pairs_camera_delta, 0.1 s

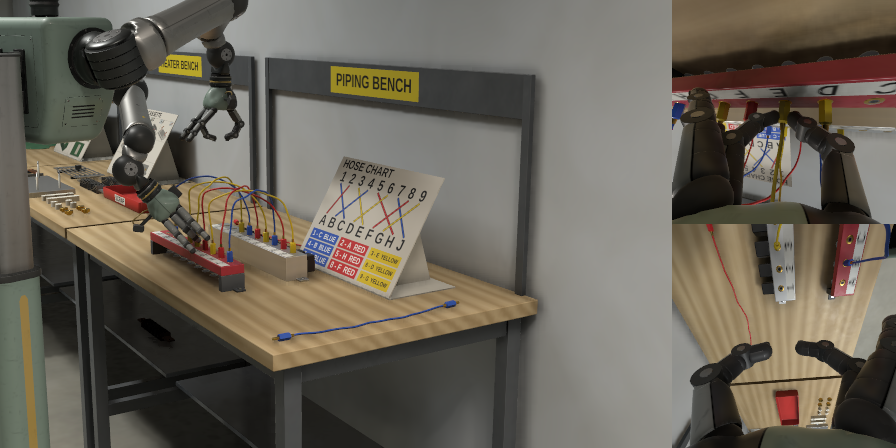R -316 -228 2572, -3 98 20, -85 9 -53, 24, tips 0 -22 129, 23 102 129, 0 20 131, -23 102 129. L -352 32 2352, 66 70 28, -24 -16 96, 6, tips 0 12 143, 23 -87 141, 0 -11 145, -23 -80 144. Base. Camera 608, 0 -98 -21

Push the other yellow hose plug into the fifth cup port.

R: position x=+2 y=+0 z=+0 rotation rx=+0.0 ry=+0.0 rz=+0.1 grip=+1 thumb thumb_x=+0 thumb_y=+0 thumb_z=+0 index index_x=+0 index_y=+0 index_z=+0 middle middle_x=+0 middle_y=+0 middle_z=-1 ring ring_x=+0 ring_y=+0 ring_z=+0 | L: position x=+0 y=+4 z=+1 rotation rx=-0.2 ry=+0.0 rz=+0.9 grip=-6 thumb thumb_x=+0 thumb_y=-21 thumb_z=-11 index index_x=+0 index_y=-2 index_z=-1 middle middle_x=+0 middle_y=+33 middle_z=-19 ring ring_x=+0 ring_y=+0 ring_z=+0 | base forward=+0 left=+0 turn_left=+0.0
